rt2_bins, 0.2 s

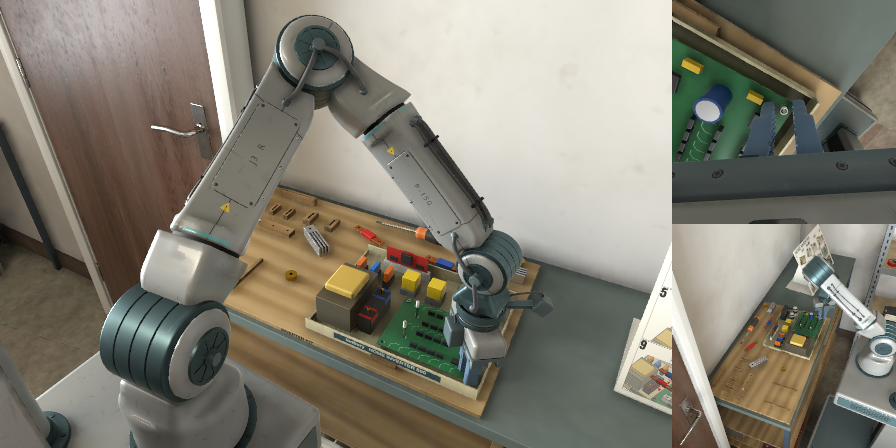R 387 -259 41, 0 0 -100, -78 -63 0, 16. Base. Camera -158 -390 702, 67 47 -57, 56 -83 -2

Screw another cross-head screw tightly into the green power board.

0 129 130 143 128 128 137 218 128 128 128
